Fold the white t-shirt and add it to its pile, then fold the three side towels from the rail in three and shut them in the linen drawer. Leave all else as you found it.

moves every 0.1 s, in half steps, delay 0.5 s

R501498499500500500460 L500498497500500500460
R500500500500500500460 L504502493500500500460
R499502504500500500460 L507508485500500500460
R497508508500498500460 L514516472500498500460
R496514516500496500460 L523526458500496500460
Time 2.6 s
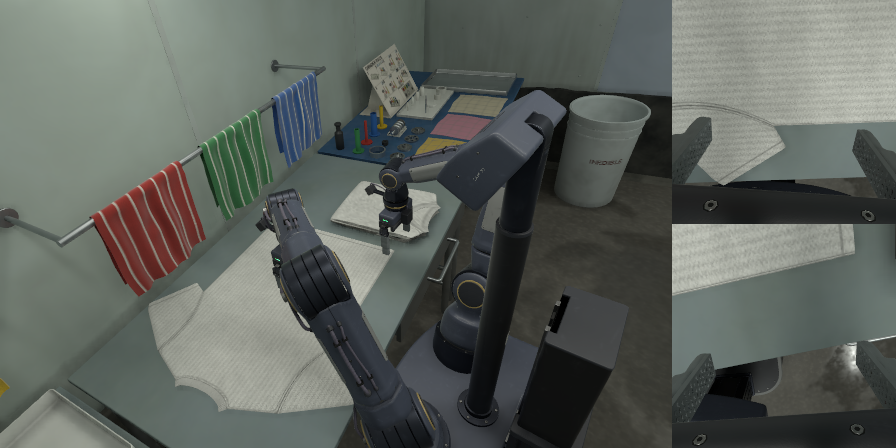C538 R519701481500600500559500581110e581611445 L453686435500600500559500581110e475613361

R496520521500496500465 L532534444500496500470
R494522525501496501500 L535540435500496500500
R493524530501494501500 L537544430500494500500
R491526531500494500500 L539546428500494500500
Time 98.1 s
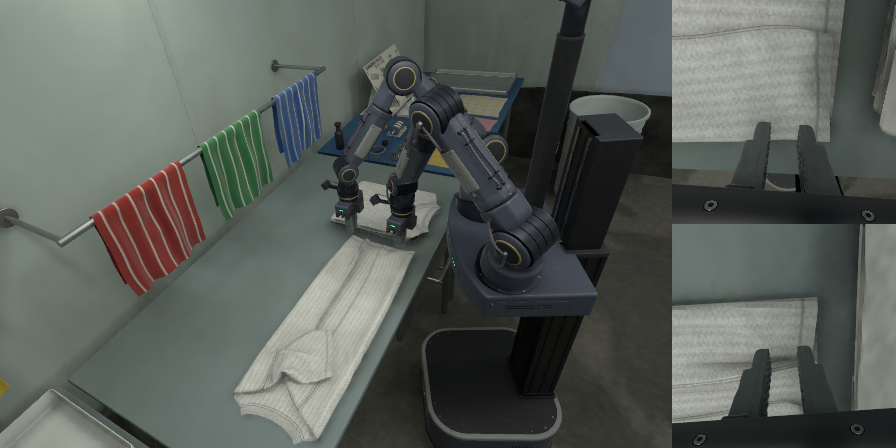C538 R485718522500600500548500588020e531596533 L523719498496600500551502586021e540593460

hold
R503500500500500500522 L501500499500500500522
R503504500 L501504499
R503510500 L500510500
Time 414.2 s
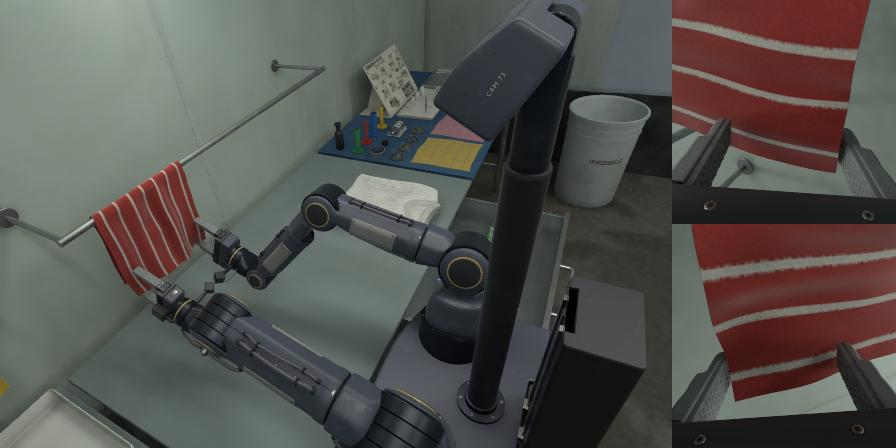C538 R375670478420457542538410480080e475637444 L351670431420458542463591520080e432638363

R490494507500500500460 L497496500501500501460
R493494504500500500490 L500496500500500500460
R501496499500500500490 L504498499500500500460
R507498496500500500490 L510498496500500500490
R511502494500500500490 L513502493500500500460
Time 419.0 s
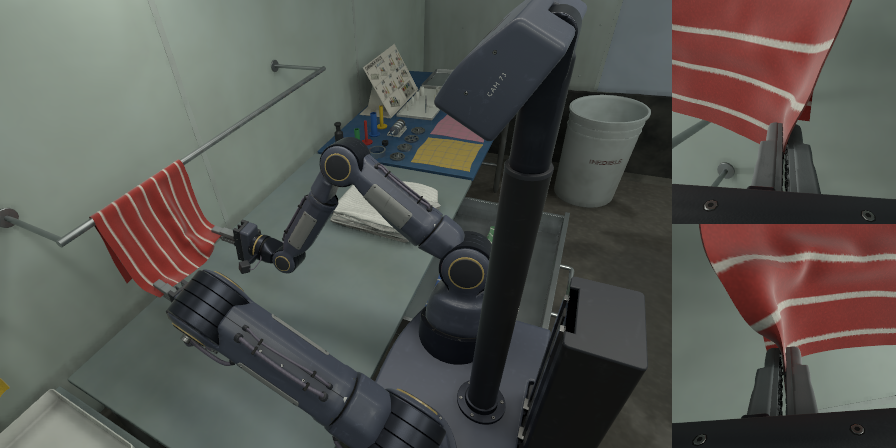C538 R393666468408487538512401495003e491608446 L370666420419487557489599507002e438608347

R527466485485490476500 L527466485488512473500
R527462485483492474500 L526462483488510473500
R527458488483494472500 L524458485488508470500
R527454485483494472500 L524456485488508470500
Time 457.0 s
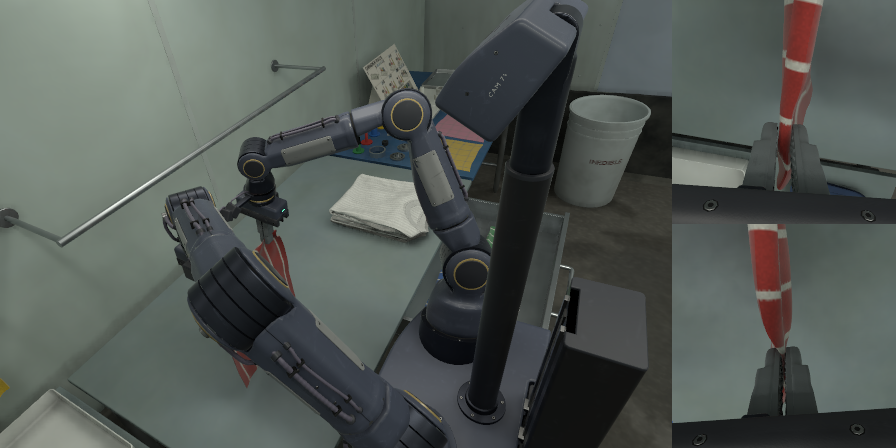C538 R436655440488599506413486547003e520582438 L414655398488599506588514454010e460583328

hold
hold
hold
hold
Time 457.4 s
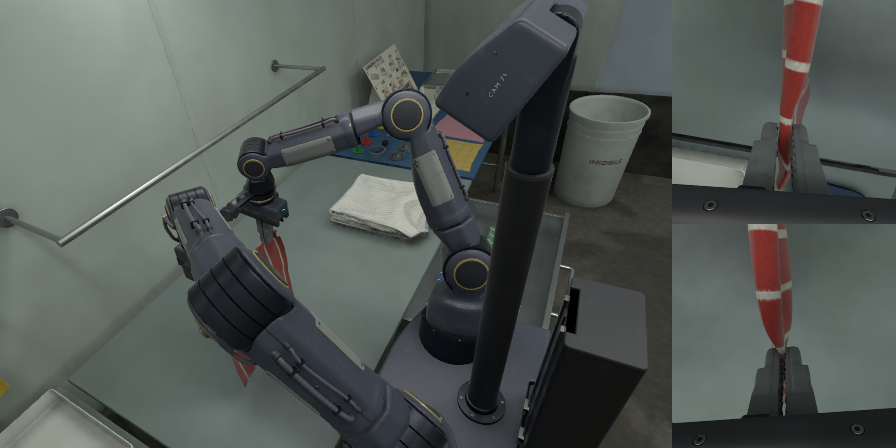C538 R436655440488599506413486547003e520582438 L414655398488599506588514454010e460583328

hold
B495500500
B484499500
B471498499
B460497499
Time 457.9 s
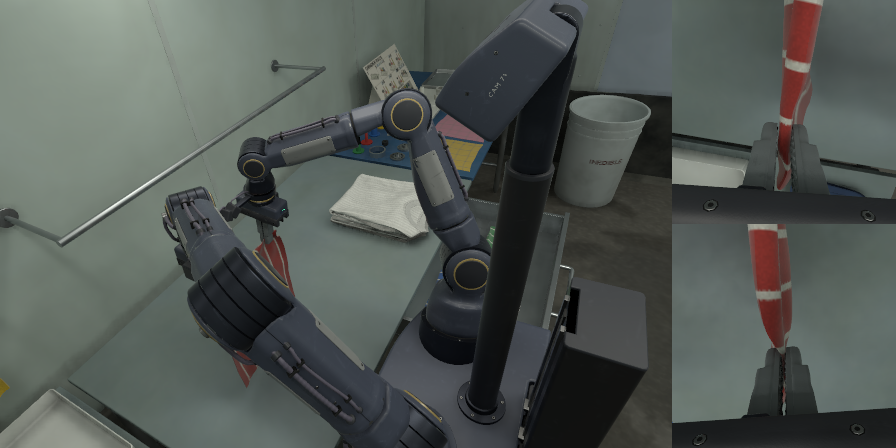C538 R436655440488599506413486547003e520582438 L414655398488599506588514454010e460583328

B449496499
L504498499 B442495499
B437495499
B434495499
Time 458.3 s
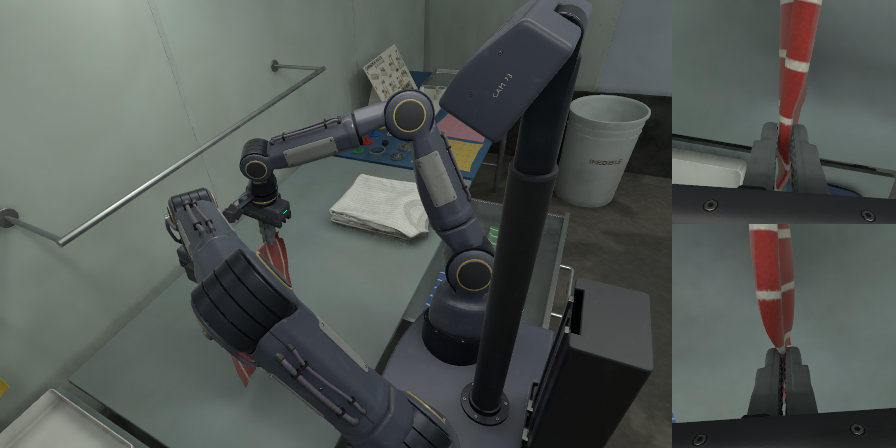C538 R439656438488599506413487547003e523582437 L417656397488599506588513454010e462583327

B432495499
B434495499
B439496499
B444496499
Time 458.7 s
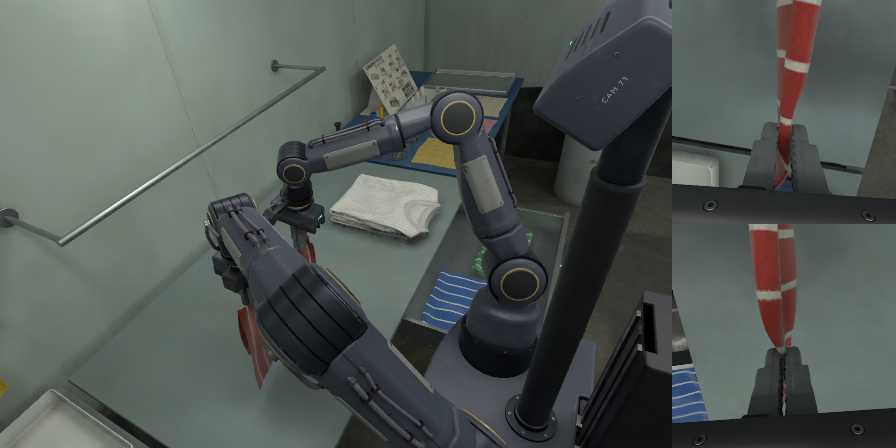C538 R457655431488599506413486547003e542582429 L435655390488599506588514454010e481583319

B455497499
B466497499
B479498500
B491499500
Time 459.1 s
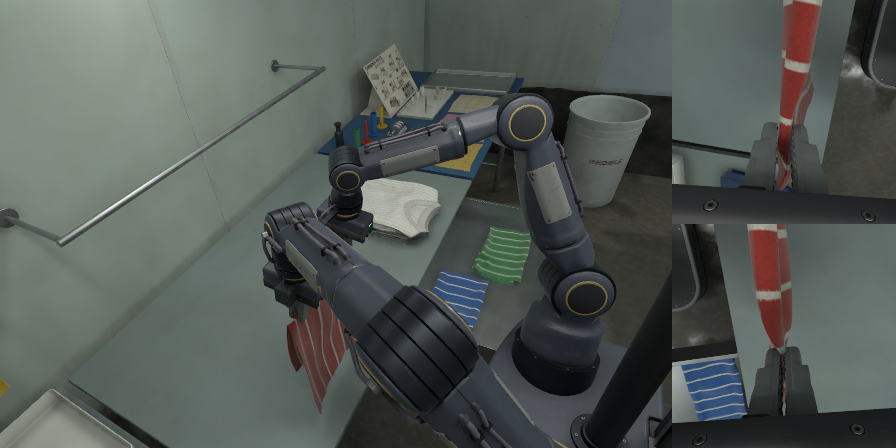C538 R485655419488599506413486548003e566582419 L463655378488599506588514454010e505583308

B496496500
B495489500
B491480500
B487471500
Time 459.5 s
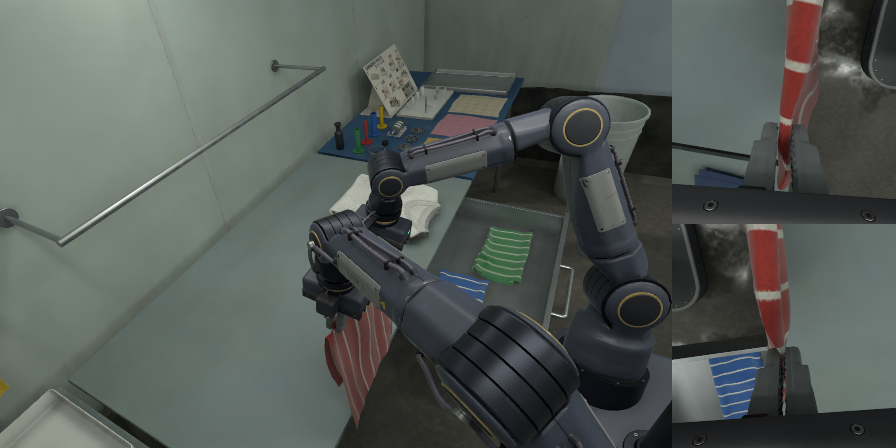C538 R502655412488599507413486548003e584582411 L479655371488599507587514453010e523583301

B483463500
B480455500
B478451500
B475445500
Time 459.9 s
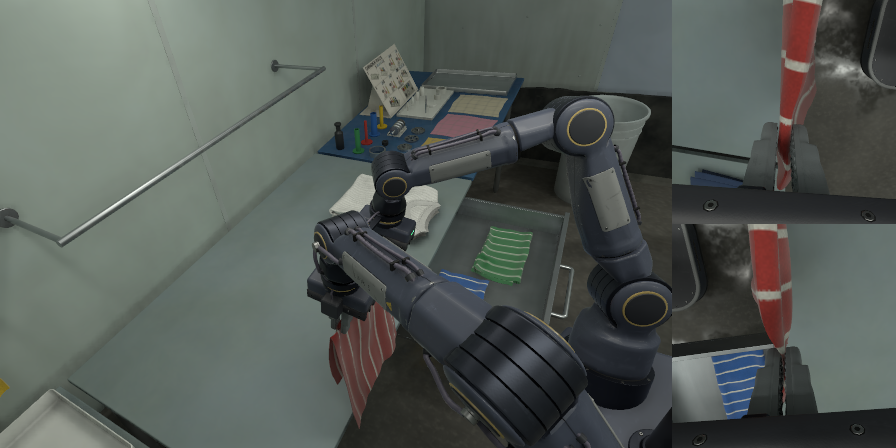C538 R503656412489599506413487548003e588583411 L481655371488599507588513453010e527583301

B472439501
B471437501
B470434500
B470433500
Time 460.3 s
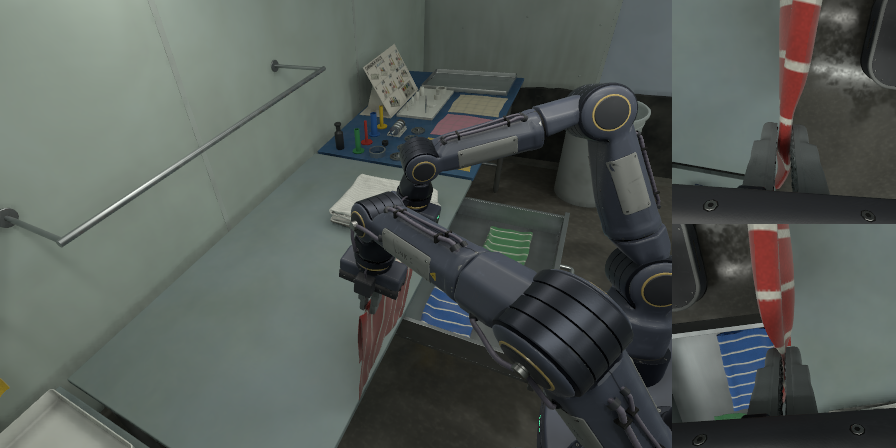C538 R517655422488599507413486548003e601582421 L495655381488599507587514453010e540583310

B470434500
B470435500
B471438500
B473441500
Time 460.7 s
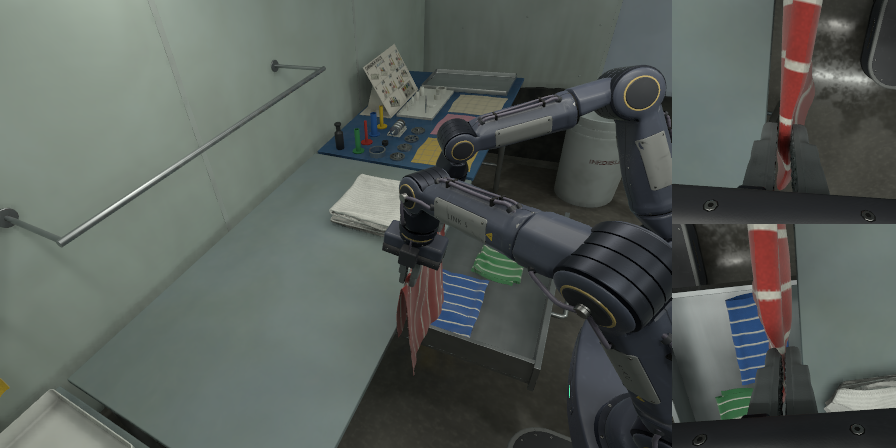C538 R538655438488599506413486548003e622582436 L515655397488599506588514454010e561583326

B475445500
B478450500
B481458500
B484466500
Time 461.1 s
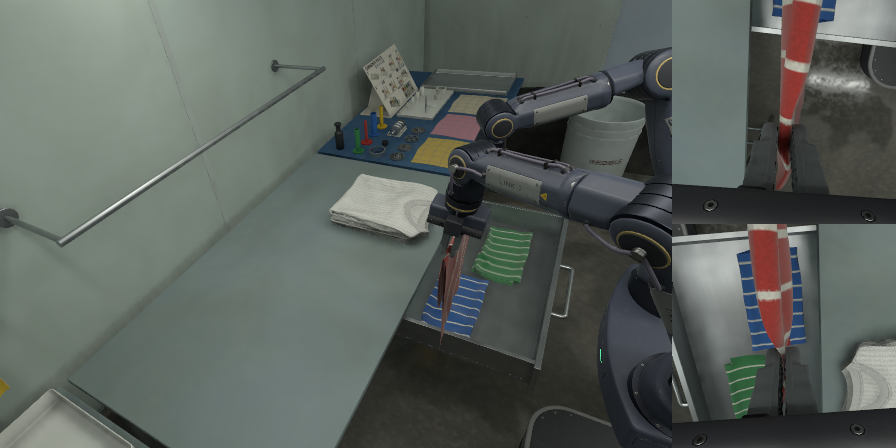C538 R565655459488599506413486548003e646582455 L543655418488599506587514454010e585583345

B487473500
B491481500
B495489500
hold
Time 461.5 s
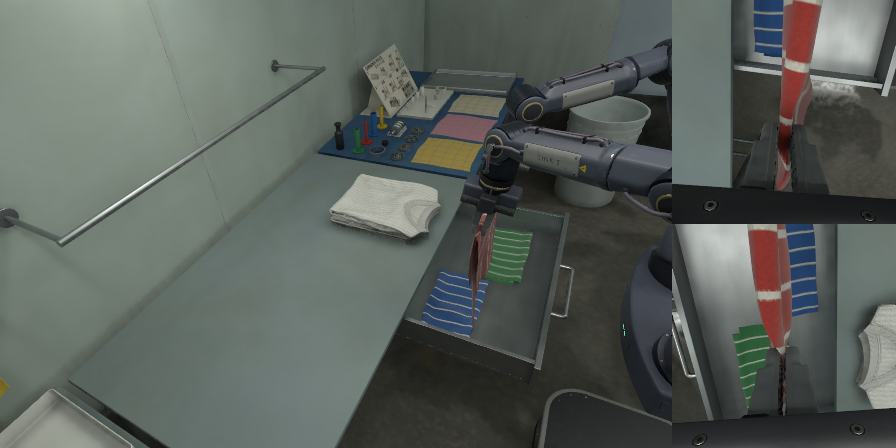C538 R584655474488599506413486548003e666582470 L562655433488599506587514454010e605583360

hold
hold
hold
hold
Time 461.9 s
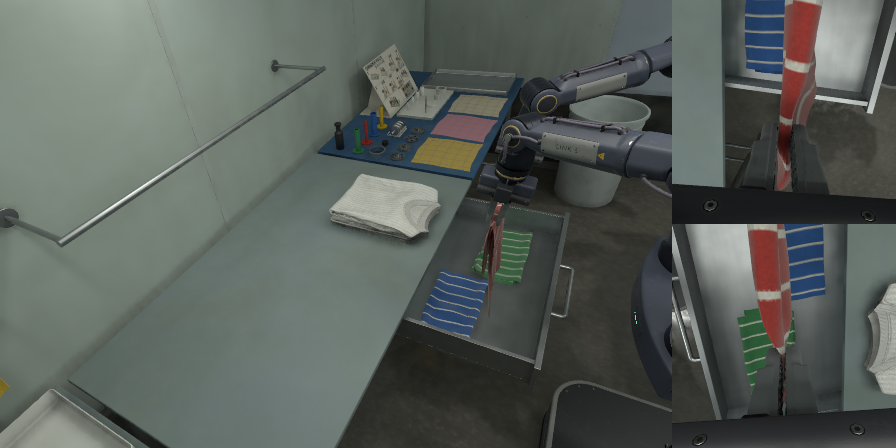C538 R593655480488599506413486548003e677582478 L571655439488599506587514454010e616583368

hold
hold
hold
hold
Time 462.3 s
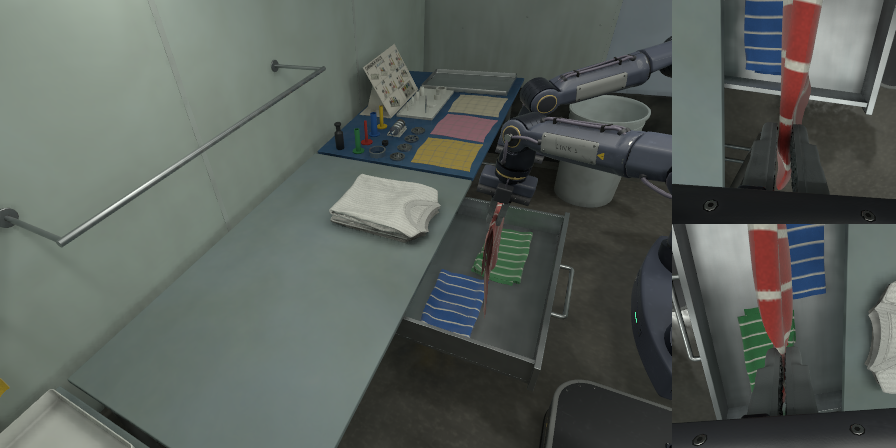C538 R593655480488599506413487548003e678582479 L571655439488599506588514454010e617583369

hold
hold
hold
R501502499 L501502499
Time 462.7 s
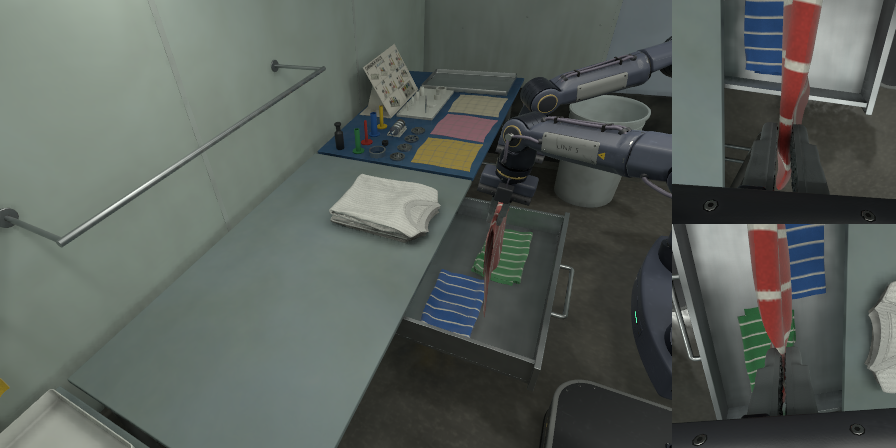C538 R594655480488599506413486548003e678582479 L571655440488599506587514454010e617583369

R501514499e497516500 L501514499e499516501
R503530500e497534500 L501530499e499534501
R503544500e499546501 L503544500e499546501
R501552499e496548501 L503552500e497548503
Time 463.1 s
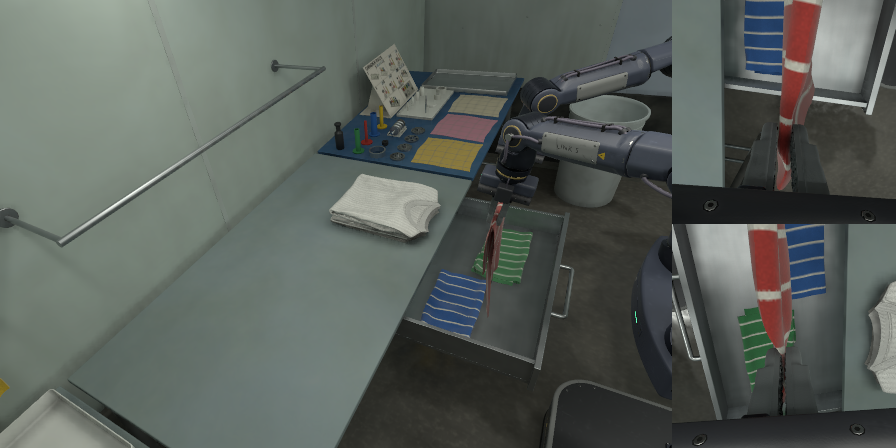C538 R594655480488599506413486548003e678582479 L571655440488599506587514454010e617583369

R503552497e496546501 L503552497e497546503
R504546499e497544500 L501546499e499544501
R503540500e499544501 L501540499e499544501
R501542499e497544500 L503542500e499544501
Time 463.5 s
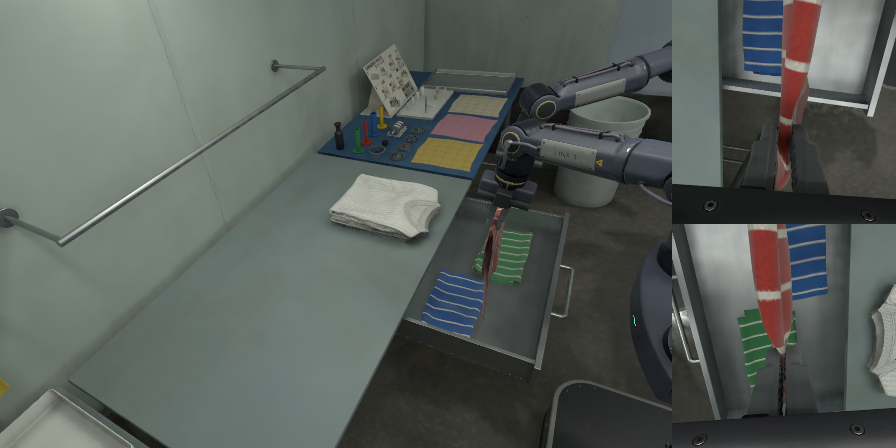C538 R594660480488599506413487548003e678585479 L571659439488599506588514454010e617586369

R501540499e497544500 L501540499e499544501
R501542499e497544500 L501540499e499544501
R501540499e497544500 L501540499e499544501
R503540500e497542500 L501540499e499542501
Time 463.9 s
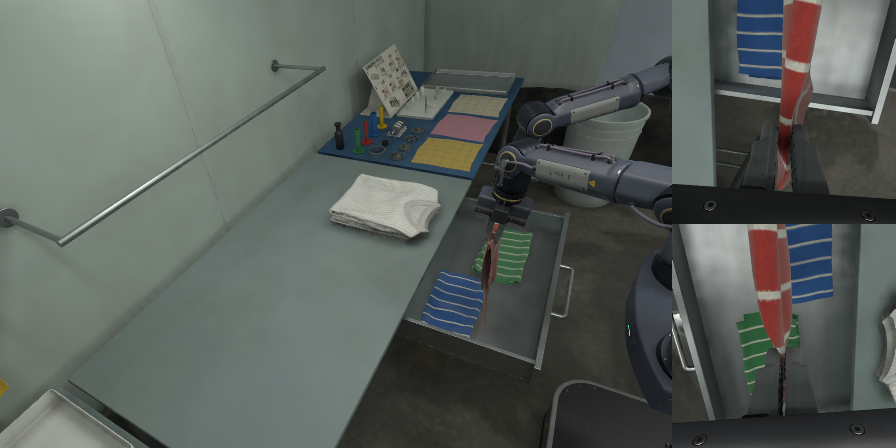C538 R594670480488599506413486548003e678595479 L571670440488599506587514454010e616596369

R501532499e500542500 L501534499e500542500
R501520499e500536500 L501520499e500536500
hold
L503498500
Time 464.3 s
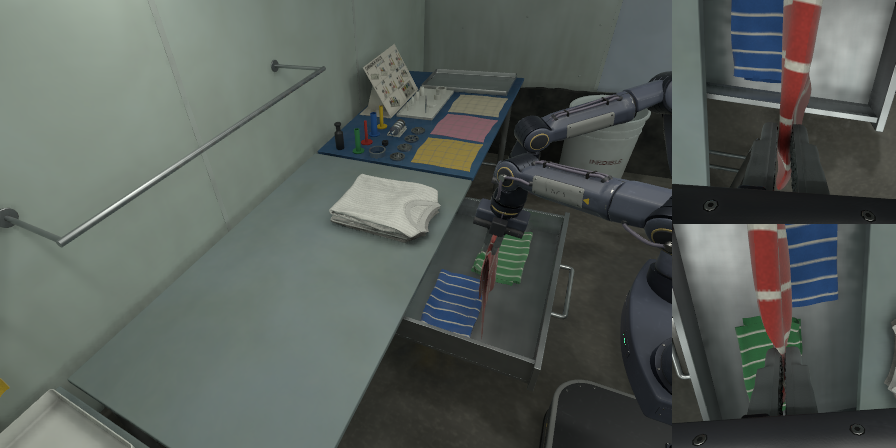C538 R594679480488599506413486548003e678604479 L571679439488599506587514454010e616605369

hold
hold
hold
hold
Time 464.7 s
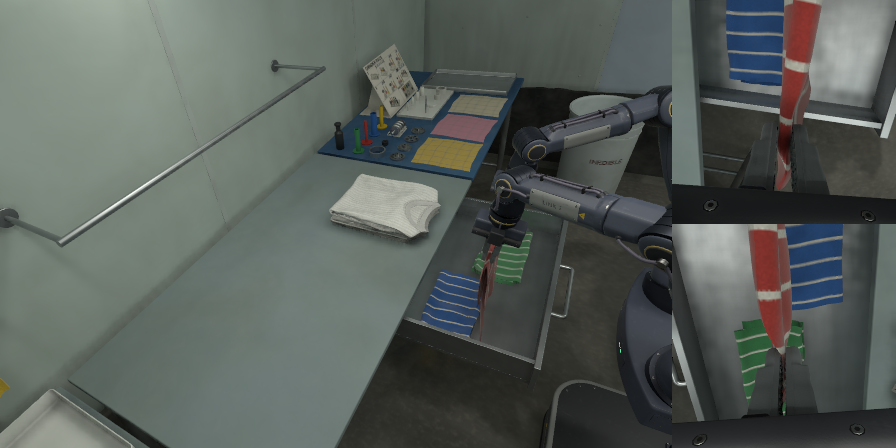C538 R594685480488599506413487548003e678612479 L571685439488599506588514454010e617613369

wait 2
R501502499 L501502499
R501504499 L501506499
R501510496501500501500 L501512496
R500516494 L500518494501502501500
R501522493501500501500 L500522492
R503524492 L502524490501502501500
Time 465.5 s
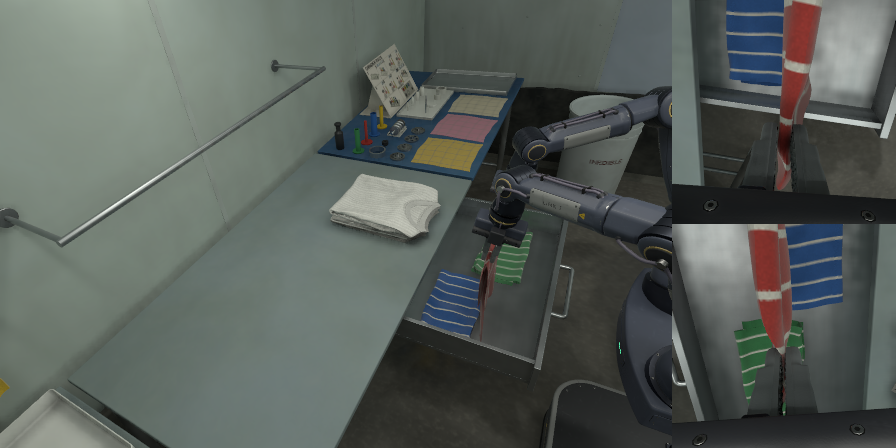C538 R594685480488599506413486548003e678612479 L571685440488599506587514454010e617613369

R509526489501500501500 L509526489
R514526486 L514526486500500503500
R524524485500500503500 L523524483
R531524483 L530524485
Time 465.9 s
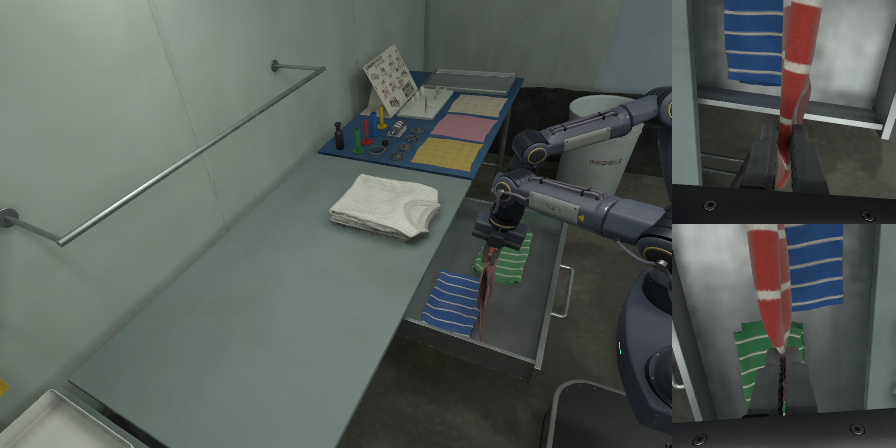C538 R593687480488599507413486548003e677613479 L571688439488599507587514453010e616613368

R536524482 L534524483
R536524479 L537524481
R534524481 L538524479
R534526481 L537528481
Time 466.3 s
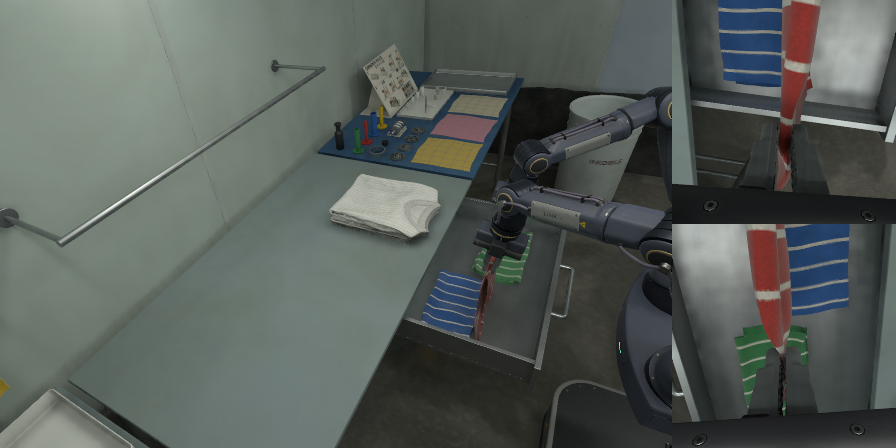C538 R594692478487599508413485548003e677612479 L572692437487599507587515452010e617613367

R536532479 L537532481
R538536479500500497500 L538536479500500497500
R538536479 L537536478
R537536481 L536536479
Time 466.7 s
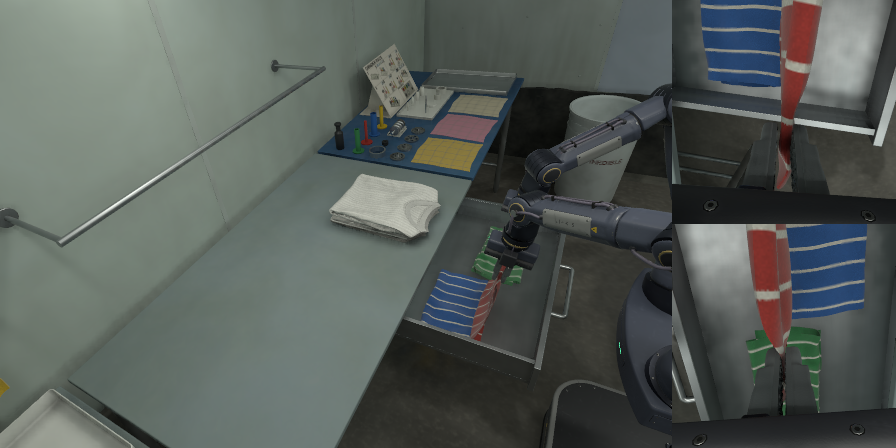C538 R601698474486599507414484548003e682611478 L579698434486599507587516452010e619611364

R537538481 L536534479499500499500
R538538482499500499500 L537534481
R537538481 L537536481
R534536481499500499500 L534536481499500499500
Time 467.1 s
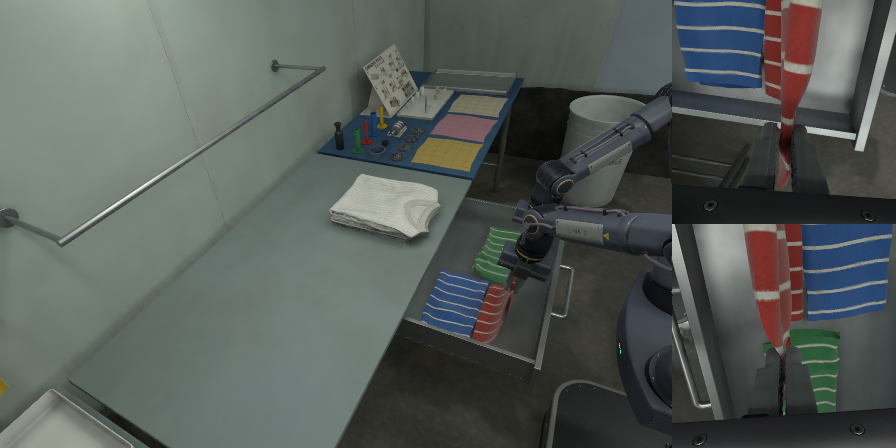C538 R608705470487599507413485548003e684610478 L586705430486599507587515453010e621610362

R531536481 L531536481
R531534483499500499500 L528536480
R531534483 L528534483499500499500
R528530486499500499500 L526532486
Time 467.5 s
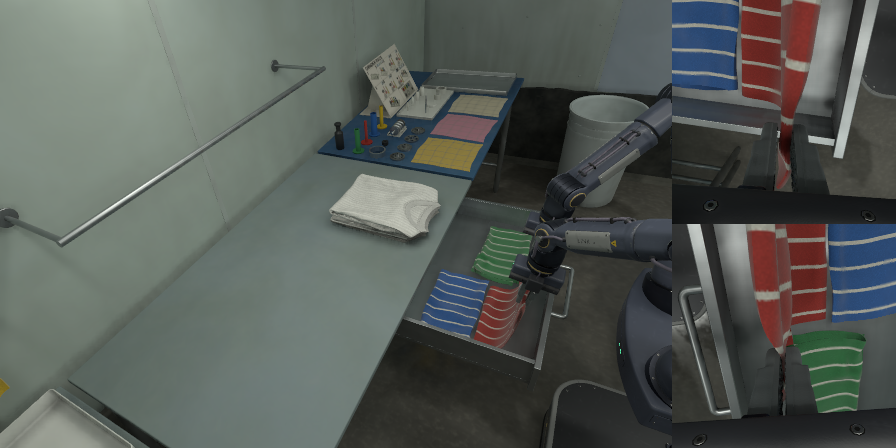C538 R615712467487599507413485548003e685609477 L592712426488599507587514453010e622610361

R523526489500500497500 L521528487499500496500
R516522490500500497500 L516522490
R510516493499500499500 L511516492
R507508496499500499500 L507510496
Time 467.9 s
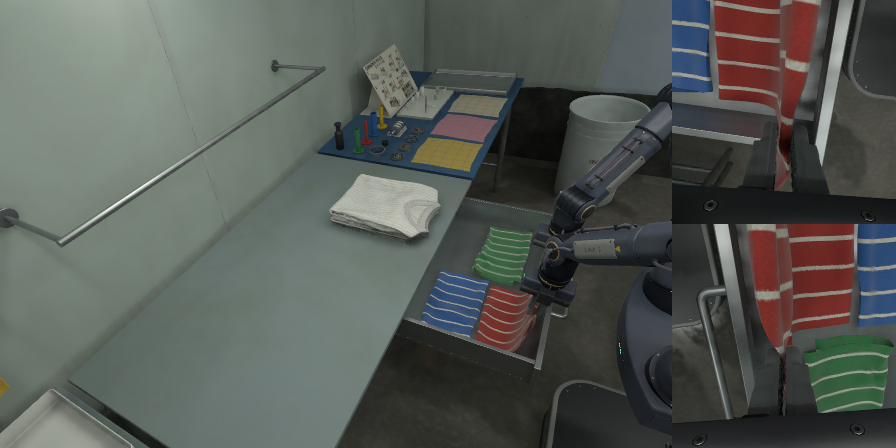C538 R622721463489599506413487548003e684609476 L600721422488599506587513452010e622610362

R506504497 L506504497
hold
hold
hold
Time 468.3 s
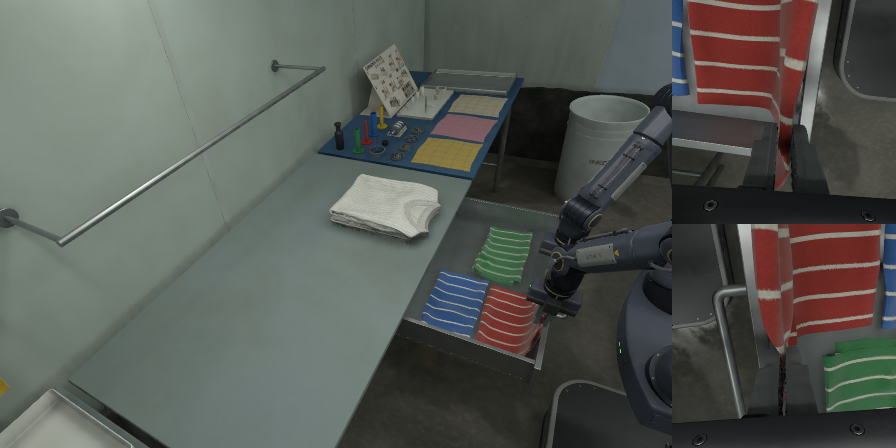C538 R627727460490599506413489548003e681610475 L604727419491599505587511452010e621611364

hold
hold
hold
hold
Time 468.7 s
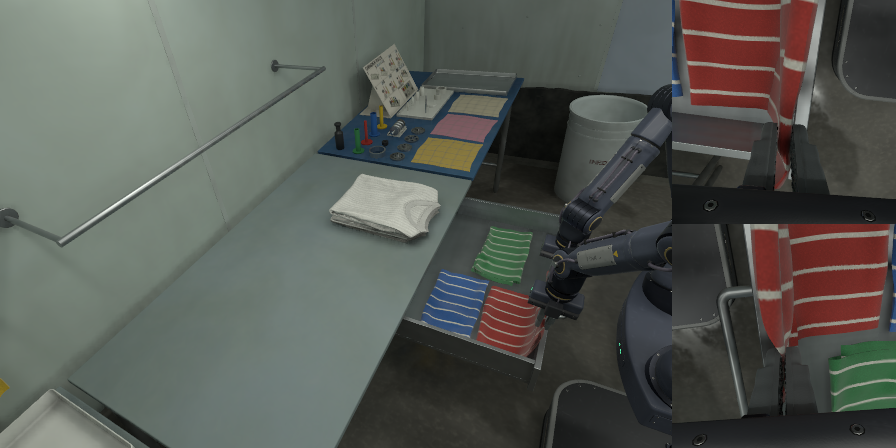C538 R627728460491599505413490548003e680610475 L605728419491599505587511452010e621611365

R499500501499500499500 L499500501499500499500
R494502506 L494502506497500497500
R487506510497500494500 L490504510496500493500
R481508513494500491500 L486506511496502490500
R477508514493500490500 L479510513494502489500
R476510515494500489500 L474512517494500489500
R473512515494500489500 L473512518494500489500
R470512515494500489500 L473514515493500490500
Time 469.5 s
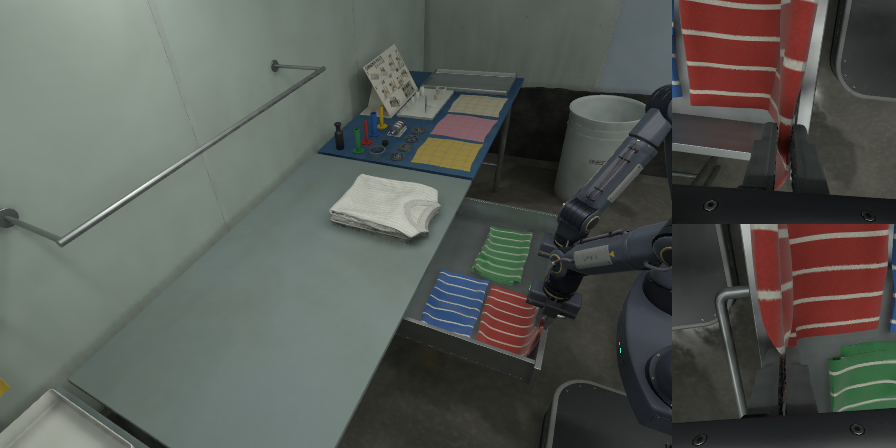C538 R626729461492600504413491548003e679611476 L604728420492600504587509452010e620611366

R472514517494500489500 L473514515493500490500
R472516517494500489500 L473514515494500489500
R473516515493500490500 L473514515494500489500
R473516515493500490500 L473516515494500489500
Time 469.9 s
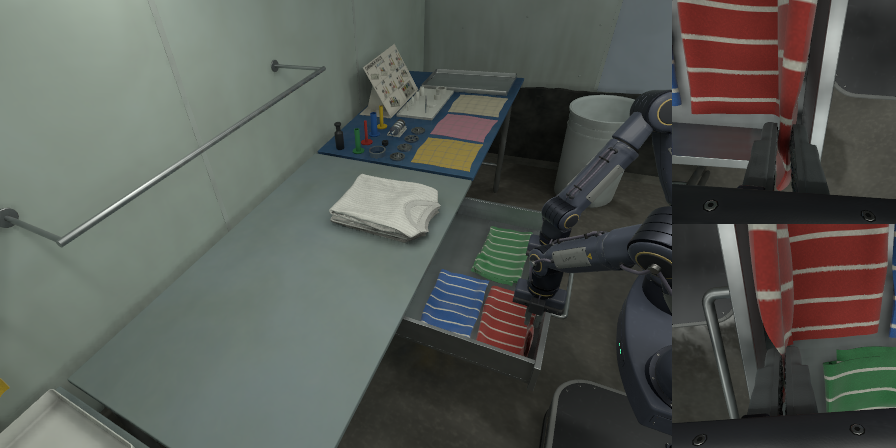C538 R621731464500600500413500549003e673615480 L599731423501600500587499451010e614615369

R474518514493500487500 L473518515493500490500
R474520514493500487500 L473520512493500490500
R476520515494500489500 L474522511494500489500
R477522514493500490500 L476522512494500489500
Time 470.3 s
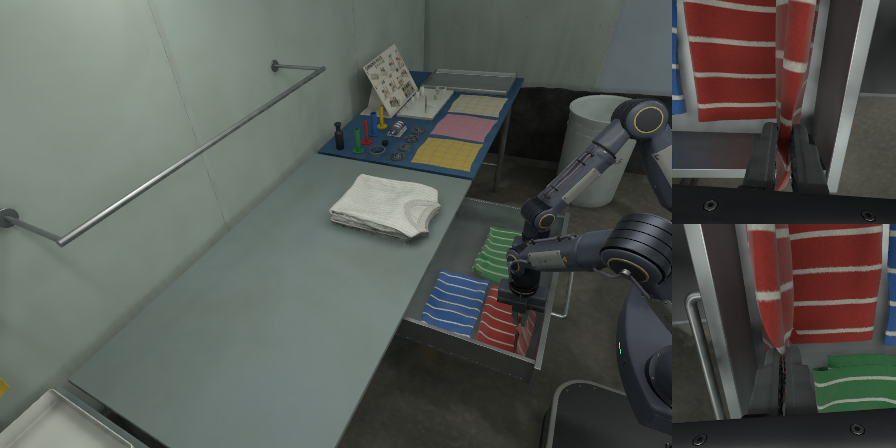C538 R615734467508600496413510548003e666620483 L593734426509600495587490451010e607621374

R479524513493500490500 L477524514493500490500
R480524514496500490500 L479524513494500491500
R480524514496500490500 L479526513494500491500
R480526511496500490500 L480526511496500490500
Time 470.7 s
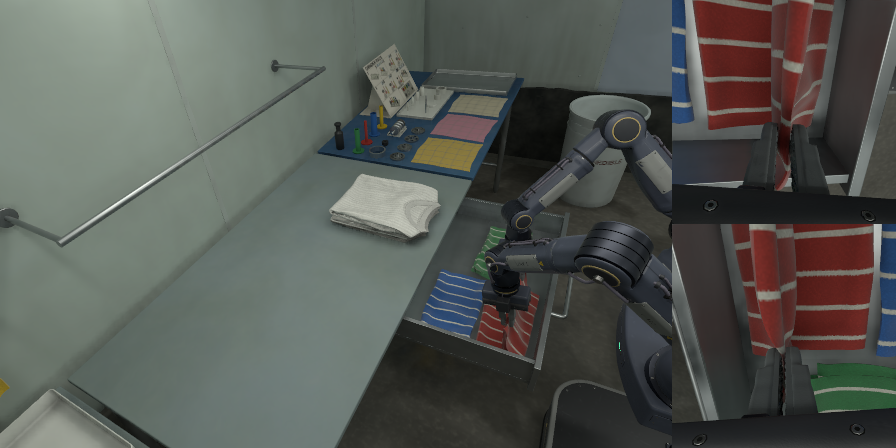C538 R609738470517598491414519547003e658628486 L587738429517598490586481452010e600628379

R480526508493500490500 L482528510494500489500
R483526508493500490500 L483526508494500491500
R484530510494500491500 L483528508494500491500
R486532508496500490500 L483530508494500491500
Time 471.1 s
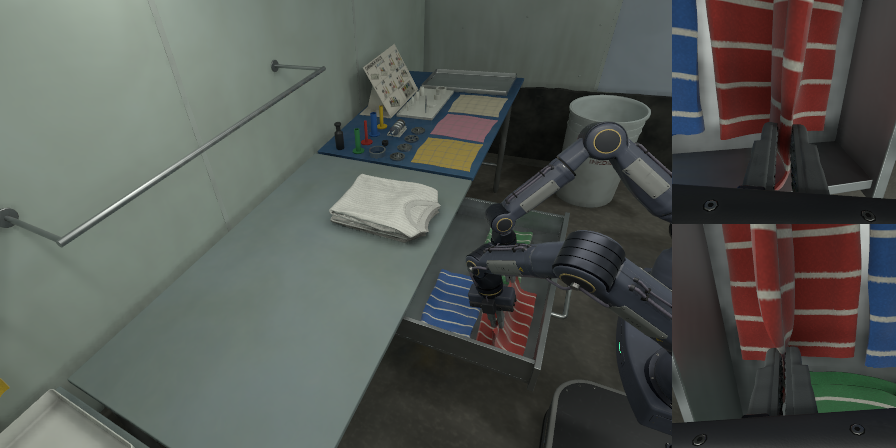C538 R605742473524596487416527547003e651636489 L583742432523596487584473453010e594637384

R484534507496500490500 L484534507493498490500
R484532507494500491500 L487532507494500491500
R489528506496500493500 L489530506496500493500
R490524504496500493500 L491524506496500493500
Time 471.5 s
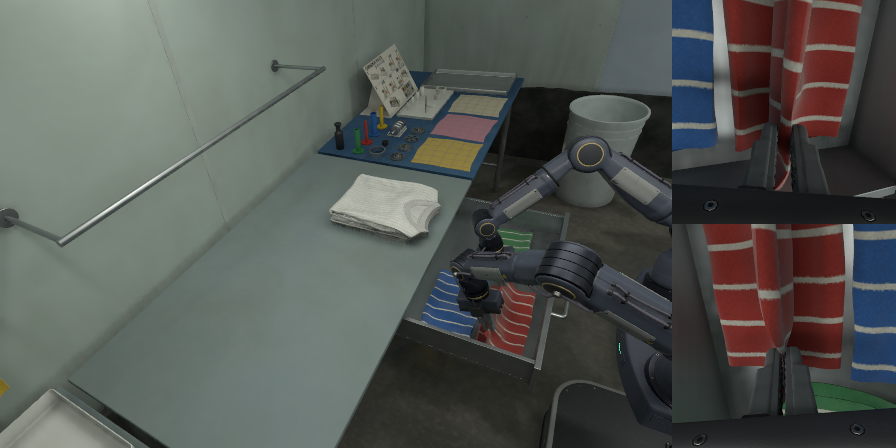C538 R600749475532593482418536545003e645645490 L578749434531593482581464454010e590646388

R494518503497500494500 L494516503
R499512501 L496510501499500496500
L499504499
L500502500500500500500
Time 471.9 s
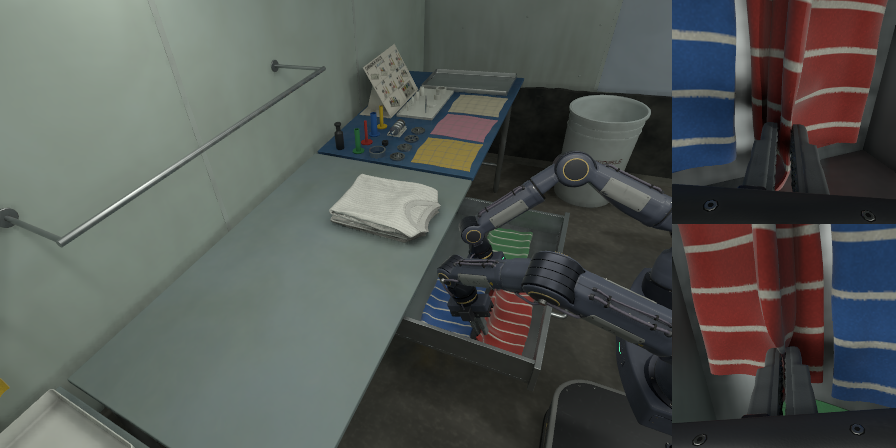C538 R597755477537591479421542544003e639656490 L575755436537590479579457456010e587657393

hold
L503498500
R500498500500500500525 L501498499500500500520
R501498499501500501500 L501496499503500503500
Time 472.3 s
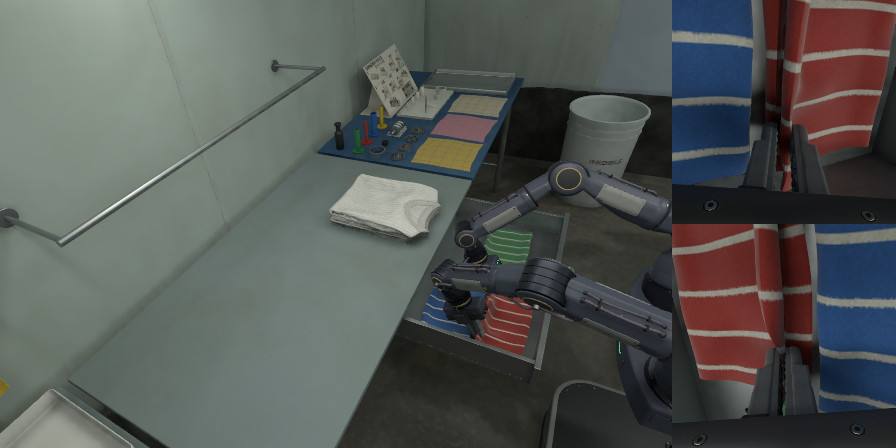C538 R595759478541589477423546543003e636662490 L573759437541588477577453457010e586663396

R501496499503498506500 L503496497504500507500
R504492499506498509500 L503494497506498511500
R501490499508500511500 L503492500507498513500
R501492499506500511500 L503492500506500511500
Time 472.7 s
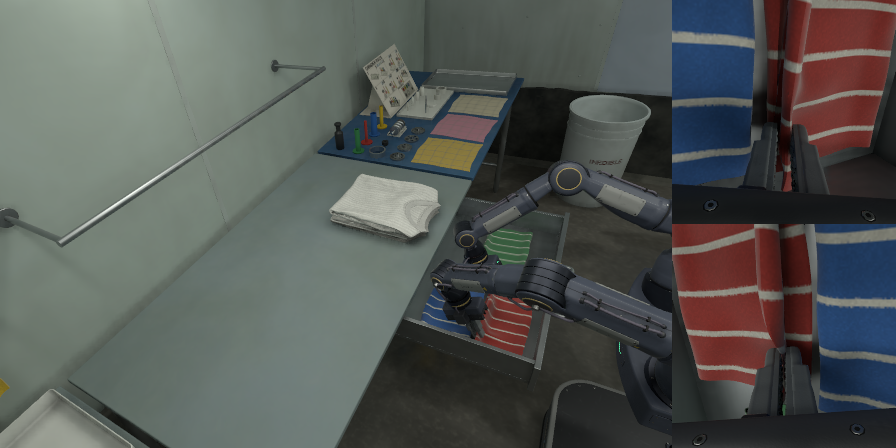C538 R596759478540589477422546543003e636662490 L573759437541588477577453457010e586664396

R501494499504500510500 L504494499506500509500
L501496499
hold
hold
